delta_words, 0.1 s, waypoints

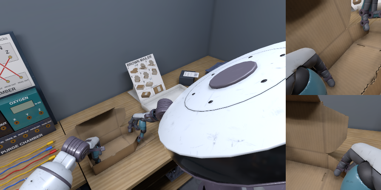R -113 757 703, -41 87 -29, -56 1 83, 47, tips 19 11 152, 22 104 153, 8 54 93. L -294 785 588, 8 100 1, 16 0 -99, 19, tips 21 -31 153, 22 -86 154, 9 -54 93. Base. Camera 808, -5 57 82, 100 9 0

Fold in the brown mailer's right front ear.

R left 35 down 8 near 10 tipaway 0 close 2t500502500i500500500m500500500 L left 1 down 24 tipaway 0 open 12t503505501i497487501m500500500 B500500501
